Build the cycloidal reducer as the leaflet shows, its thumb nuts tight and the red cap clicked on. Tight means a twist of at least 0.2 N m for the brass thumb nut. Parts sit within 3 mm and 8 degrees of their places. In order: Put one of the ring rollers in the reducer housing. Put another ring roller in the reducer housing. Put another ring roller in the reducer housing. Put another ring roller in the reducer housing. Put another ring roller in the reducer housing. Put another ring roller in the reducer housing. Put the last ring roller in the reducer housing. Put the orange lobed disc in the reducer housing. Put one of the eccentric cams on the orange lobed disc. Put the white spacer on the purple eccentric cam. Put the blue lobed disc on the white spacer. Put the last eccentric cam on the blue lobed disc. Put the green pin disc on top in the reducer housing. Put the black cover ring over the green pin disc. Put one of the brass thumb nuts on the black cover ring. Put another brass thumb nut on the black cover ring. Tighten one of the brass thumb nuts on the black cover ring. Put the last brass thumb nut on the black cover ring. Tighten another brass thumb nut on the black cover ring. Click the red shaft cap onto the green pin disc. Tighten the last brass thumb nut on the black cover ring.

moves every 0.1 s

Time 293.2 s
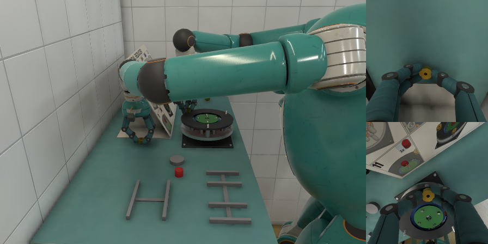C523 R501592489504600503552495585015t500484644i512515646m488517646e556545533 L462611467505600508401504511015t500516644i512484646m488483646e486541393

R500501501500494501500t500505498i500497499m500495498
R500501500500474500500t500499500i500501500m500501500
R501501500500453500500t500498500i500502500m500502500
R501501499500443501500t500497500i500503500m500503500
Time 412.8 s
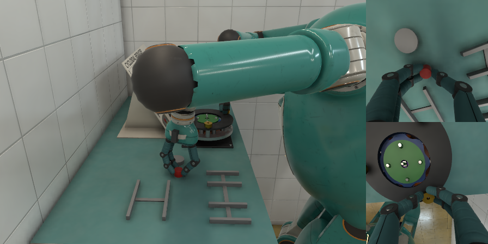C523 R534593488500600500508500600010t500485644i512506643m488518647e575545551 L495610418494600504587508451014t500516646i512484646m488485646e492528346

R505499501500476499500t500498500i500501500m500501500
R505499501501455499500t500498500i500503500m500502500
R505500501501445500500t500498500i500504500m500504500
R504500501500442500500t500499499m500504500
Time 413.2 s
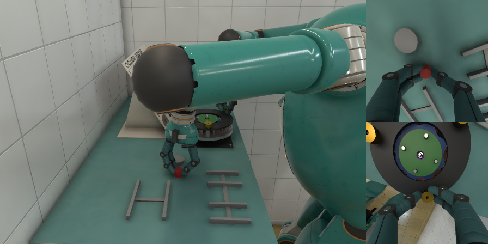C523 R535593488500600500454500589018t500481645i512511645m488521647e575543551 L495610418494600504587508451014t500516646i512484646m488485646e492528346

R504500502500442499500i500500499m500502500e501491503
R503500502500446499500i500498498
R502500501500466500500
R501500500500487500500i500495498
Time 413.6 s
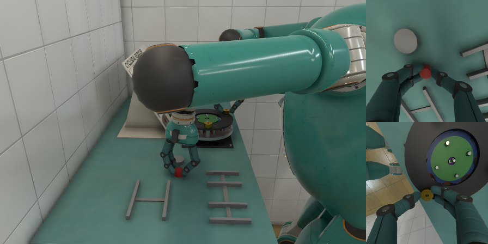C523 R536593488500600500407500536023t500480644i512515645m488523647e575540552 L495610418494600504587508451014t500516646i512484646m488485646e492528346

Ri500494497
hold
R501500500t500501502i500502501m500495500
R502500500t500497502i500504502m500488500
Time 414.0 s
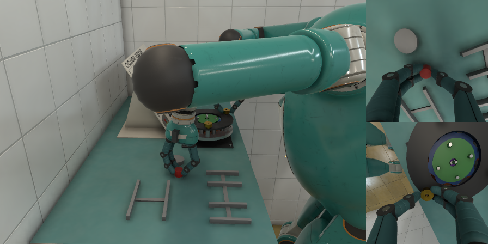C523 R536593488500600501406500534022t500480645i512516645m488521647e575540552 L495610418494600504587508451014t500516646i512484646m488485646e492528346

Rt500507498i500497500m500492497
R501500500500501500500t500518492i500487495m500486494
R501501500500504500500t500527486i500479491m500483490
R501500500500519500500t500520490i500482492m500486493
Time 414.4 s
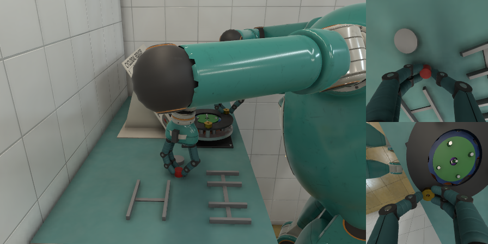C523 R536593488500600500408500540014t500484643i512516645m488514645e575541552 L495610418494600504587508451014t500516646i512484646m488485646e492528346

R501499500500533500500t500515494i500484495m500489496
R501500500500525500500t500517493i500482494m500486495
R501500501500510500500t500520491i500481493m500482493
Rt500523488i500480491m500479491
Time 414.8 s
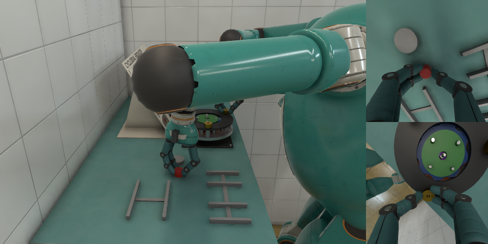C523 R536593488500600500422500563015t500484643i512514645m488516645e575542552 L495610418494600504587508451014t500516646i512484646m488485646e492528345

R502500502
Rt500518492i500485494m500484494
Rt500506498i500495498m500494498
Rt500499500i500501500m500501500
Rt500498500i500502500m500502500
Rt500497500i500503500m500503500
Rt500497500i500503500m500503500
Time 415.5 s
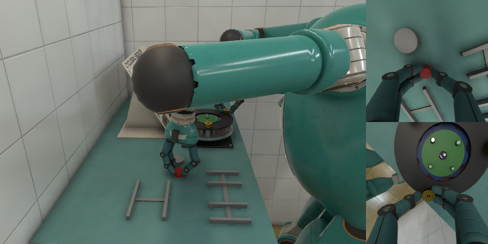C523 R536593488500600500423500563021t500481644i512518646m488519646e575542552 L495610418494600504587508451014t500516646i512484646m488485646e492528346

Rt500497500
Rt500499500i500501500
Ri500500499
R500497500t500501500
R500494500i500499499
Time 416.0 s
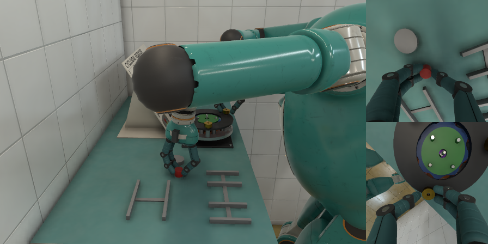C523 R537592488500600500423500564025t500479644i512520646m488521646e576541552 L495610418494600504587508451014t500516646i512484646m488485646e492528346

R500490500
R500489500
R500492500t500498501i500502501m500501500
Rt500497501i500503501m500502500
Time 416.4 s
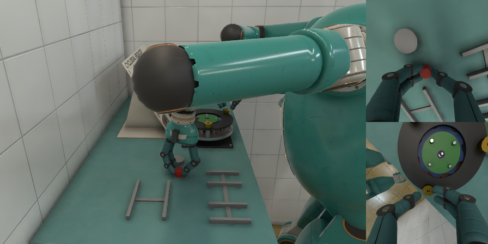C523 R537588488500600500423500564024t500480644i512520645m488522646e575539552 L495610418493600504587508451014t500516646i512484646m488485646e492528346

Rt500496501i500504501
Rt500497501
R500500502m500501501 L500498500
R501498512500498500500 L500489501t500488495i500508497
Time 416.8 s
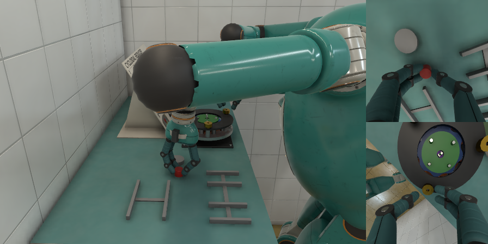C523 R537588489500600500423500563031t500476645i512523646m488524646e575539552 L495609418494600504587508451014t500516646i512484646m488485646e492528345

R503495525500495500500t500499500 L500479502
R505492541500492500500 L502470506
R506490553500490500500 L505465512
R505489557500489500500 L509466521
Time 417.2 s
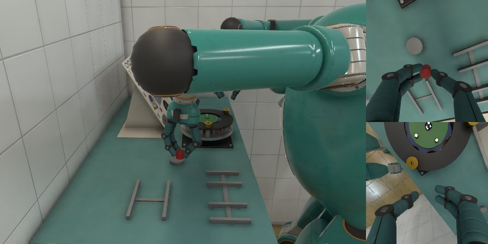C523 R539584509500600500415500553032t500475645i512523646m488524647e589535560 L496595422493600504587508451014t500515645i512484646m488484647e492522346

R506491556500489499500 L512471530e488489531
R505495548501491500500 L514477537
R503500537501493500500 L517483542500499500500
R501505521500496500500 L518488547
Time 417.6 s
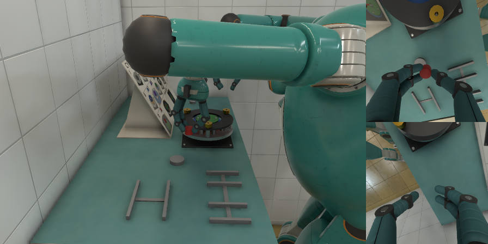C523 R541583527500600500409500542032t500475645i512523646m488524647e604530565 L503586439493600504587508452014t500515645i512484646m488484647e486519363

R501510508 L519493551
R500507501 L521495552
L522496552e502499560
L521497551500499500500
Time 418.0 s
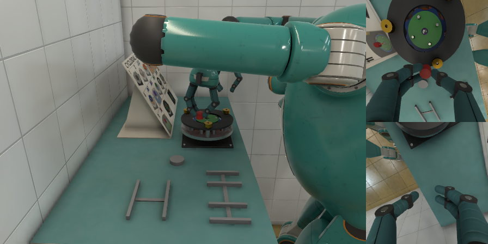C523 R541585528500600500409500542032t500475645i512523646m488524647e605531566 L512584462493600504588508452014t500515645i512484646m488484647e484520389

L519499548
R500501500 L516503539
Re500496500 L512507528
L506509516
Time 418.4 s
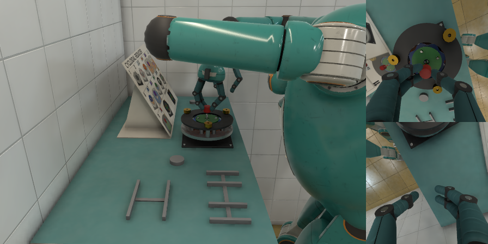C523 R541585528500600500409500542032t500475645i512523646m488524647e605530566 L519586478493600503588507453014t500515645i512484646m488484647e489522409

L502509506
L500506501
hold
hold
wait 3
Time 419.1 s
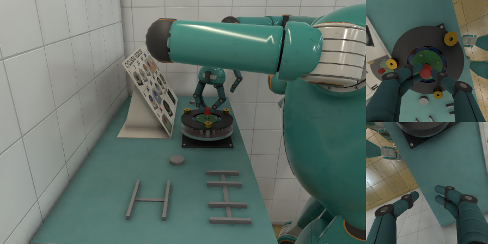C523 R541585528500600500409500542032t500475645i512523646m488524647e606530566 L519588478493600504588508453014t500515645i512484646m488484647e489523410

hold
L500502501
L500504502499500499500
L500504501
L499503500
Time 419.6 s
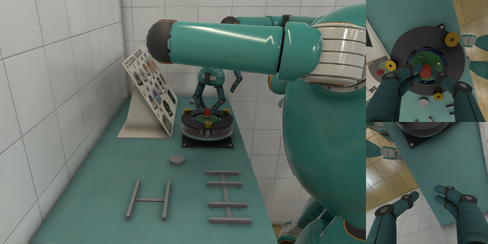C523 R541585528500600500409500542032t500475645i512523646m488524647e606530566 L519589479494600503588506453014t500515645i512484646m488484647e489524411

L499503499
L499503499
L500503500
L500503500
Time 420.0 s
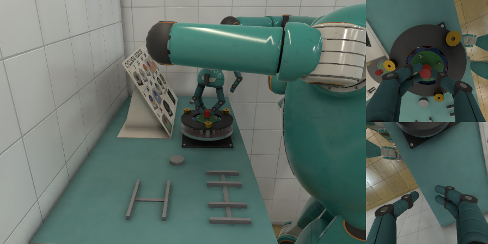C523 R541585528500600500409500542032t500475645i512523646m488524647e606530566 L519590479494600503588507453014t500515645i512484646m488484647e489525410

L500503500
L500502501
hold
hold
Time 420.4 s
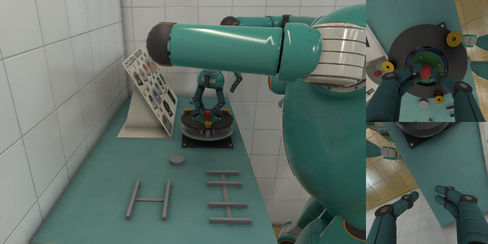C523 R541585528500600500409500542032t500475645i512523646m488524647e606530566 L519591479494600503588506453014t500515645i512484646m488484647e489525411

L500500500
hold
Lt500487494i500510496m500510496
L500502500t500486494i500511496m500511496
L500504500t500485494
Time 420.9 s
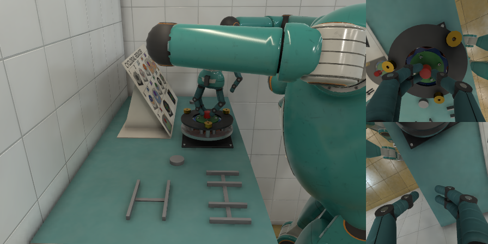C523 R541585528500600500409500542032t500475645i512523646m488524647e606530566 L519591479494600503588507453014t500515645i512484646m488485646e489526410

L500505500
L500505500
L500506500
L500507500
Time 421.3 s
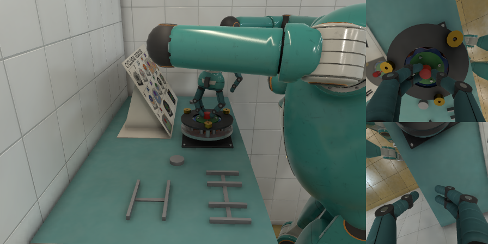C523 R541585528500600500409500542032t500475645i512523646m488524647e606530566 L519592479494600503588507453013t500515645i512484646m488485646e489526410

hold
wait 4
L499504500
L499501500
L499500501
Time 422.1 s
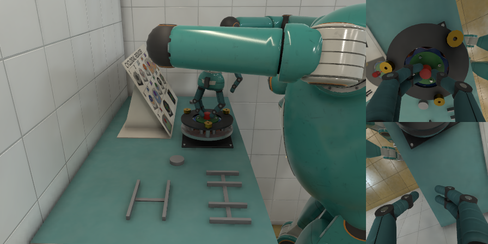C523 R541585528500600500409500542032t500475645i512523646m488524647e605530566 L519592479494600503588507453013t500515645i512484646m488485646e489526410

L499499501
hold
L499498501
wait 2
Lt500488495i500508497m500508497
Lt500496498i500503499m500503499
Lt500501500i500499500m500499500
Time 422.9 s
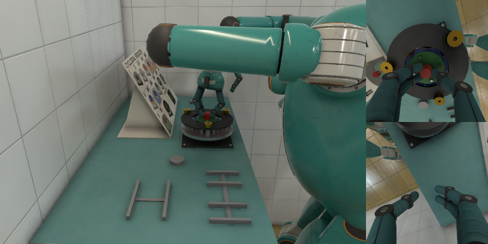C523 R541585528500600500409500542032t500475645i512523646m488524647e606530566 L519592479494600503588506453015t500517646i512484646m488485646e489526411

Lt500502500i500498500m500498500
L500499500t500503500i500496500m500496500
Lt500503500i500495500m500495500
Lt500507499i500494500m500494500
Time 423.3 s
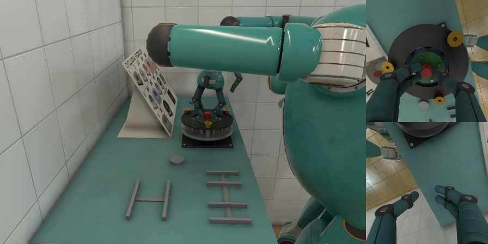C523 R541585528500600500409500542032t500475645i512523646m488524647e606530566 L518592479494600503588507453023t500520646i512480646m488481647e489526410

Lt500505499
Lm500497500
Lt500501500
hold
L500497500
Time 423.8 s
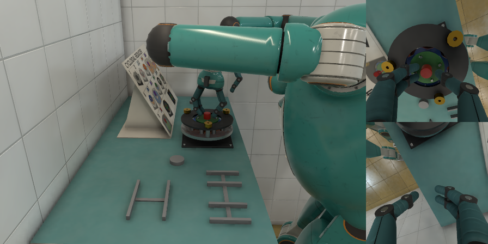C523 R541585528500600500409500542032t500475645i512523646m488524647e606530566 L518592479494600503588507453031t500525645i512477646m488477647e489526410

L501494500
L501490500
L500489500
L500493500
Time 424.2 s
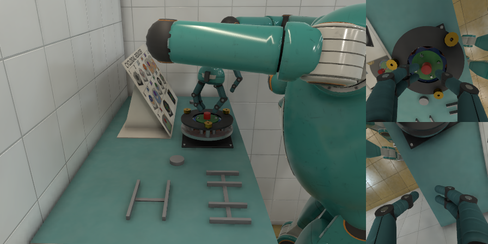C523 R541585528500600500409500542032t500475645i512523646m488524647e606530566 L519587479494600503588507453031t500525645i512477646m488477647e489524410

hold
hold
L493499491500494499500t500504500i500495500m500495500
L484497480500487499500t500513500i500487500m500487500
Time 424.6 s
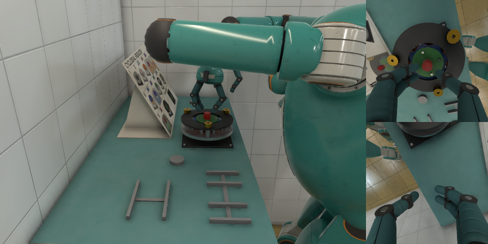C523 R541585528500600500409500542032t500475645i512523646m488524647e606530566 L516587476495600503591506459034t500526645i512475646m488475647e489523409

L475495468500480498500t500514500i500486500m500486500
L468493460500474498500
L463492457500471498500
L463493456500470497500
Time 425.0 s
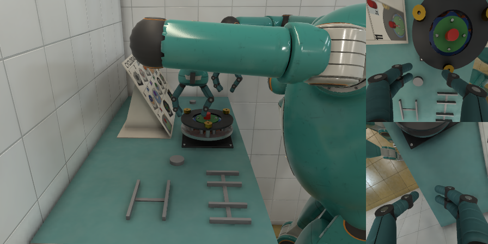C523 R541585528500600500409500542032t500475645i512523646m488524647e606530566 L502584459497600502600503497058t500539645i512463646m488463647e484522389

L465493457500471497500e500491450
L467493460499473498500
L472496467499477499500
L478502475499483499500
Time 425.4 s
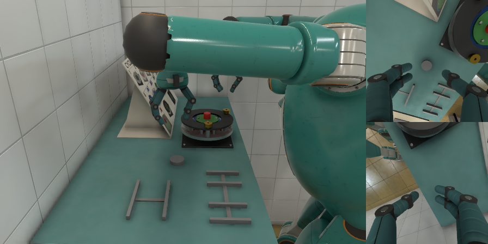C523 R541585528500600500409500542032t500475645i512523646m488524647e606530566 L489582442500600501594500535059t500539645i512463646m488463647e485519369

L488507486499491500500
L496509496
L500506500500500500500
hold
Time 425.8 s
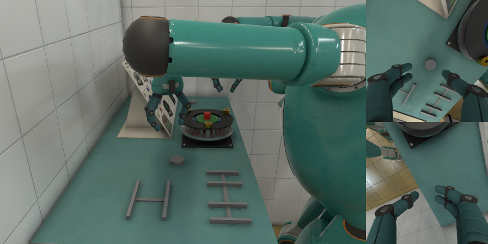C523 R541585528500600500409500542032t500475645i512523646m488524647e606530566 L487585440500600500592500539059t500539645i512463646m488463647e486520366

L500500500
hold
hold
hold
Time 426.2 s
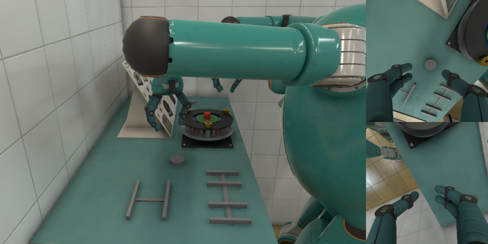C523 R541585528500600500409500542032t500475645i512523646m488524647e606530566 L487585440500600500592500539059t500539645i512463646m488463647e486520366

hold
hold
hold
hold
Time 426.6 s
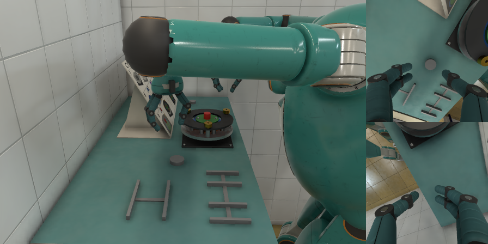C523 R541585528500600500409500542032t500475645i512523646m488524647e606530566 L487584440500600500592500539059t500539645i512463646m488463647e486520366

done
